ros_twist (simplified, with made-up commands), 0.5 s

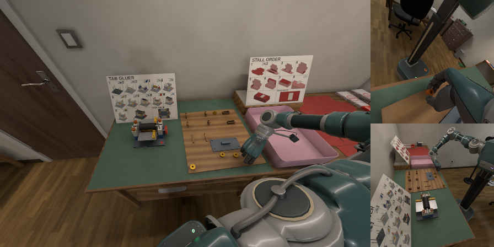R 211 -463 46, 0 1 -100, -30 95 1, 10, tips 15 34 124, 24 60 125, 6 58 124, -10 40 59, -21 40 54. Base. Head -30 47. Camera 120 -47 621, 59 -34 -73, -50 -86 0

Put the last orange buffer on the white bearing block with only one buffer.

twist: {linear: {x: 0.116, y: 0.098, z: 0.125}, angular: {x: 0.00, y: 0.00, z: -0.15}}
gripper: {position: 0.000}
thumb: {thumb_x: 0.000, thumb_y: 0.000, thumb_z: 0.000}
index: {index_x: 0.000, index_y: 0.000, index_z: 0.000}
middle: {middle_x: 0.000, middle_y: 0.000, middle_z: 0.000}
ring: {ring_x: 0.000, ring_y: 0.002, ring_z: -0.003}
little: {little_x: -0.001, little_y: 0.002, little_z: -0.004}
cmd_vel: {linear: {x: 0.000, y: 0.000}, angular: {z: 0.000}}
head: {pan: 0.00, tilt: 0.00}
